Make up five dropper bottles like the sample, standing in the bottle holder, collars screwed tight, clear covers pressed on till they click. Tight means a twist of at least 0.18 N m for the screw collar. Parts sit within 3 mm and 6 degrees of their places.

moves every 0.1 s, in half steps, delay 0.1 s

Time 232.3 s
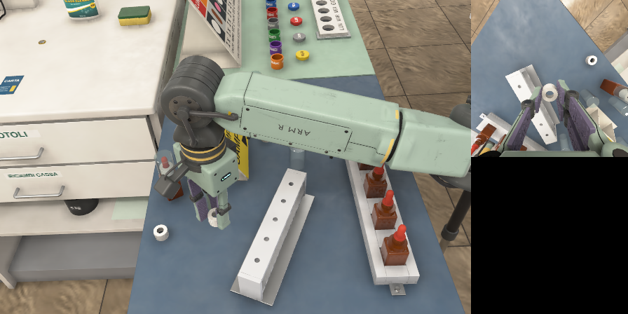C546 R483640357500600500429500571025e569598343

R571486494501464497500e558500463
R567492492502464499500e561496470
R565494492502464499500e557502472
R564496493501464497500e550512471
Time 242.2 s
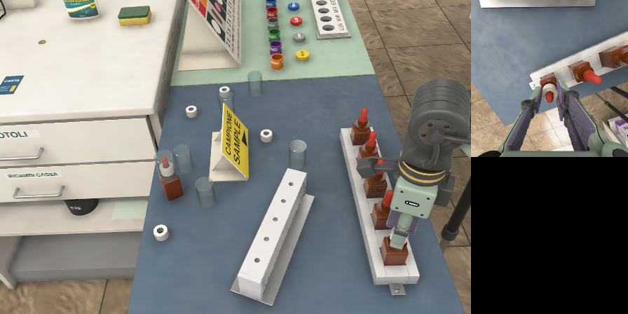C546 R556651350500600499545501589025e640611325

R501506502502538499500
R500506500502536499500
R500506500500538500500e500502500
R500506500500538500500e505486506
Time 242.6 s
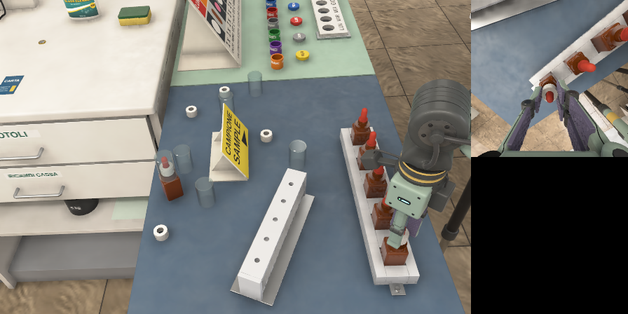C546 R556651350500600500567501574025e640612324

R500506500500538500500e502496504
R501506502500538500500e496510497
R501504502500538500500e500502500
R503504501501538497500e504488505
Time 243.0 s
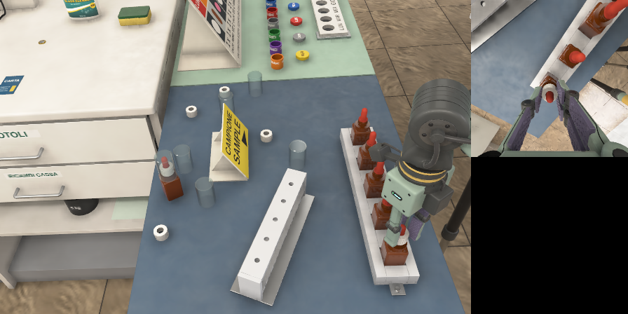C546 R556651351499600499585501553025e641611325

R503504501501538497500e503496501
R502504499500538500500e498514496
R500504500500538500500e496518493
R501504502500538500500e500502500
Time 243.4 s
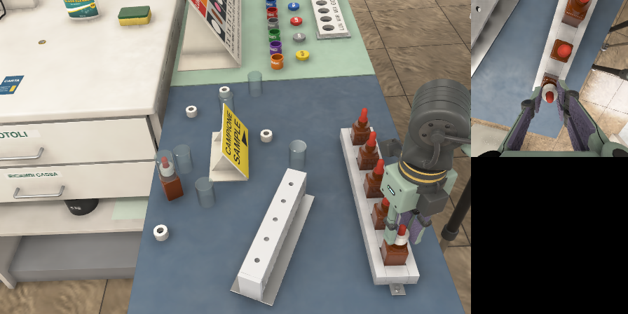C546 R556651351499600499596501527025e641611325

R503504501502538499500e506488504
R503504501502538499500e503498501
R500504500500538500500e496512495
R500506500499538498500e493516495
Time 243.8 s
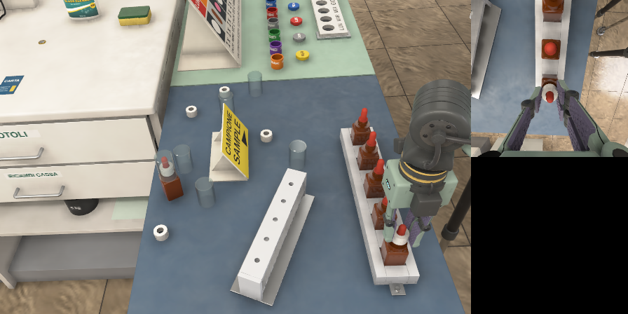C546 R556652351499600500600501499025e641610325

R500506500499534498500e497504499
R501504502502522499500e503498501
hold
hold
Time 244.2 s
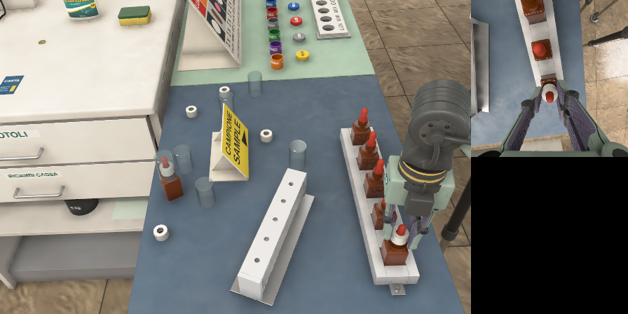C546 R556652351499600500598501479025e640612324

hold
R500504500500516500500
R502506499500530500500e503498501
R502506499500536500500e507486505
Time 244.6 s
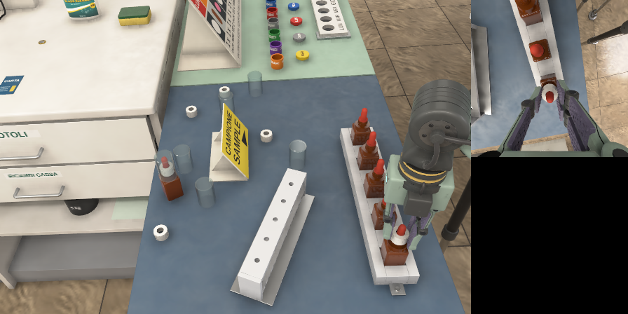C546 R556652351499600500596501471025e640612324

R502504499500538500500e504496503
R502504499499536498500e499510498
R503504501499536498500e501502502
R503504501502538499500e507488505
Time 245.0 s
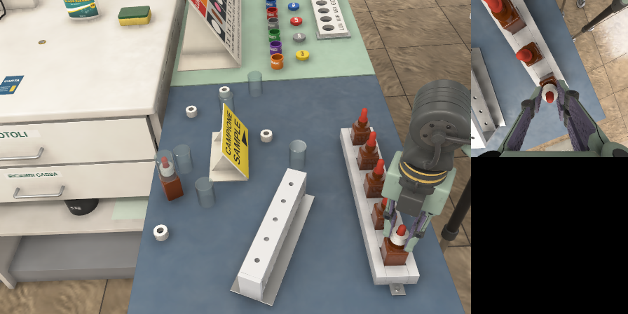C546 R556652350499600500586501450025e641611325

R503504501502538499500e503494501
R503504501499538498500
R503504501499536498500
R502504499500536500500e500502500
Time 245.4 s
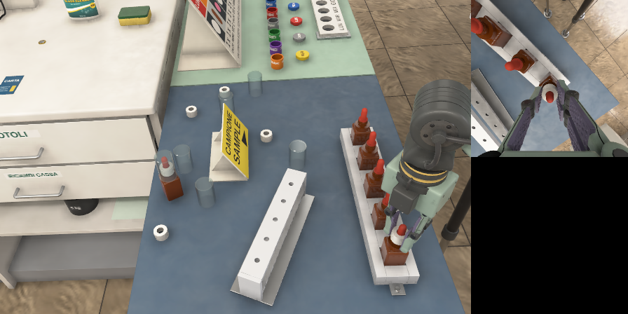C546 R557652351499600500566500425025e641611325

R501506497500536500500e505488506
R502506499499538498500e502496504
R502506499501538497500e496512497
R502506499501538497500e494518492
